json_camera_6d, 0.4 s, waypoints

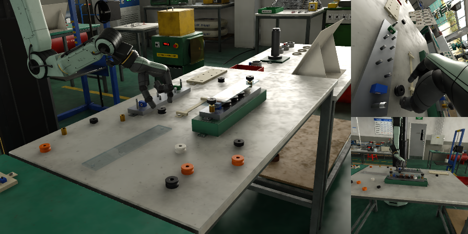R -50 -56 1207, 28 96 9, 87 -29 40, 27, tips 19 24 148, 19 88 150, 8 52 89, -14 48 80. Base. Camera 435, -6 -93 -37
{"arm": {"position": [-0.050, -0.056, 1.207], "rotation": [-0.413, 0.031, 0.910, 0.867, -0.294, 0.403], "gripper": 0.027, "thumb": [0.019, 0.024, 0.148], "index": [0.019, 0.088, 0.150], "middle": [0.008, 0.052, 0.089], "ring": [-0.014, 0.048, 0.080]}, "base": [0.000, 0.000, 0.000]}

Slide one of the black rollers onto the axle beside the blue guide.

{"arm": {"position": [-0.049, -0.034, 1.217], "rotation": [-0.411, 0.030, 0.911, 0.868, -0.294, 0.401], "gripper": 0.027, "thumb": [0.019, 0.024, 0.149], "index": [0.019, 0.088, 0.150], "middle": [0.008, 0.052, 0.089], "ring": [-0.014, 0.048, 0.080]}, "base": [0.000, 0.000, 0.000]}
